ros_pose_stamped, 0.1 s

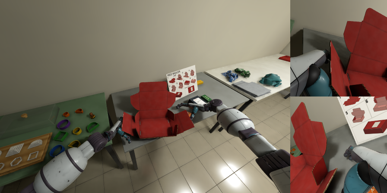R 670 -338 838, -46 73 -50, 88 43 -18, 119, tips 18 -6 153, 30 159 131, 6 161 132. L 545 114 825, 15 -79 -60, -97 -22 5, 119, tips 21 45 130, 30 -160 130, 6 -161 132. Base. Head 0 42. Camera 158 0 1515, 74 0 -67, 0 -100 0
right_pose: {position: {x: 0.6699, y: -0.3378, z: 0.8381}, orientation: {x: -0.496, y: -0.709, z: -0.195, w: 0.462}}
right_gripper: {position: 0.1190}
right_thumb: {thumb_x: 0.0184, thumb_y: -0.0057, thumb_z: 0.1533}
right_index: {index_x: 0.0301, index_y: 0.1594, index_z: 0.1307}
right_middle: {middle_x: 0.0061, middle_y: 0.1607, middle_z: 0.1316}
left_pose: {position: {x: 0.5451, y: 0.1144, z: 0.8254}, orientation: {x: 0.706, y: -0.550, z: 0.334, w: 0.297}}
left_gripper: {position: 0.1190}
left_thumb: {thumb_x: 0.0212, thumb_y: 0.0449, thumb_z: 0.1298}
left_index: {index_x: 0.0301, index_y: -0.1596, index_z: 0.1304}
left_middle: {middle_x: 0.0062, middle_y: -0.1608, middle_z: 0.1317}
base: {forward: 0.0000, left: 0.0000, turn_left: 0.000}
head: {pan: -0.002, tilt: 0.735}

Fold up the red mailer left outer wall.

right_pose: {position: {x: 0.6647, y: -0.3207, z: 0.8345}, orientation: {x: -0.484, y: -0.709, z: -0.198, w: 0.473}}
right_thumb: {thumb_x: 0.0182, thumb_y: -0.0056, thumb_z: 0.1533}
right_index: {index_x: 0.0301, index_y: 0.1594, index_z: 0.1306}
right_middle: {middle_x: 0.0060, middle_y: 0.1607, middle_z: 0.1315}
left_pose: {position: {x: 0.5451, y: 0.1074, z: 0.8265}, orientation: {x: 0.707, y: -0.547, z: 0.335, w: 0.299}}
left_thumb: {thumb_x: 0.0213, thumb_y: 0.0449, thumb_z: 0.1295}
left_index: {index_x: 0.0300, index_y: -0.1596, index_z: 0.1303}
left_middle: {middle_x: 0.0062, middle_y: -0.1608, middle_z: 0.1316}
base: {forward: 0.0001, left: 0.0000, turn_left: 0.000}
